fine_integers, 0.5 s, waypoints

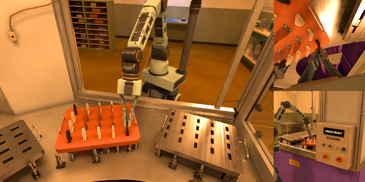R 590 196 167, 34 22 -92, -55 84 -1, 4. Base. Camera 946 520 637, -66 -52 -54, -63 77 3
58974,19557,16688,-7872,26226,1580,437,0,0,0

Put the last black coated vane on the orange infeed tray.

58961,19551,15462,-7867,26216,1574,0,-6,-8,3
